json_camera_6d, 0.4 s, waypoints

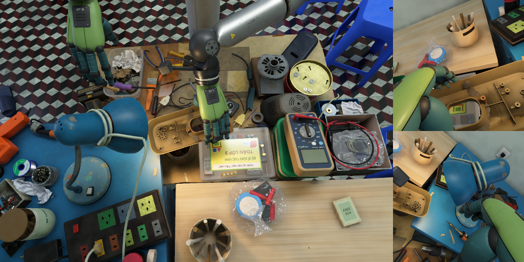R -202 -169 563, 6 33 94, -3 95 -33, 96, tips 15 -12 123, 21 106 124, 4 106 125, -13 107 122, -28 104 102. L 13 -20 682, -16 44 89, -37 -86 36, 96, tips -4 18 117, 22 -104 122, 3 -102 123, -13 -104 119, -29 -117 92. Camera 701, -6 -33 -94
{"right": {"position": [-0.202, -0.169, 0.563], "rotation": [0.998, 0.005, -0.064, -0.026, 0.945, -0.326], "gripper": 0.096, "thumb": [0.015, -0.012, 0.123], "index": [0.021, 0.106, 0.124], "middle": [0.004, 0.106, 0.125], "ring": [-0.013, 0.107, 0.122], "little": [-0.028, 0.104, 0.102]}, "left": {"position": [0.013, -0.020, 0.682], "rotation": [-0.917, 0.269, -0.294, -0.366, -0.858, 0.359], "gripper": 0.096, "thumb": [-0.004, 0.018, 0.117], "index": [0.022, -0.104, 0.122], "middle": [0.003, -0.102, 0.123], "ring": [-0.013, -0.104, 0.119], "little": [-0.029, -0.117, 0.092]}}

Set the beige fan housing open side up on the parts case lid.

{"right": {"position": [-0.202, -0.169, 0.563], "rotation": [0.998, 0.005, -0.064, -0.026, 0.945, -0.325], "gripper": 0.096, "thumb": [0.015, -0.012, 0.123], "index": [0.021, 0.106, 0.124], "middle": [0.004, 0.106, 0.125], "ring": [-0.013, 0.107, 0.122], "little": [-0.028, 0.104, 0.102]}, "left": {"position": [0.146, 0.039, 0.669], "rotation": [-0.966, -0.003, -0.258, -0.098, -0.921, 0.377], "gripper": 0.091, "thumb": [-0.006, 0.012, 0.118], "index": [0.022, -0.101, 0.123], "middle": [0.003, -0.096, 0.124], "ring": [-0.013, -0.098, 0.120], "little": [-0.029, -0.118, 0.092]}}
